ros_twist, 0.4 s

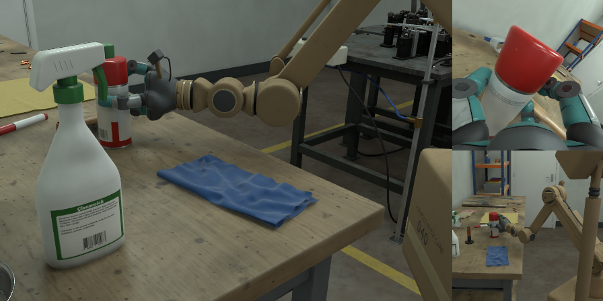R 817 -42 1003, 100 -5 0, -5 -100 1, 58, tips 0 -66 119, 23 13 116, -22 13 116. Camera 529 867 1273, 7 -92 -39, -100 -9 2

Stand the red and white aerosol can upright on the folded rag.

twist: {linear: {x: -0.010, y: 0.007, z: 0.084}, angular: {x: 0.02, y: 0.16, z: 0.02}}
gripper: {position: 0.043}
thumb: {thumb_x: 0.000, thumb_y: 0.000, thumb_z: 0.000}
index: {index_x: 0.005, index_y: 0.000, index_z: 0.000}
middle: {middle_x: -0.005, middle_y: 0.000, middle_z: 0.003}
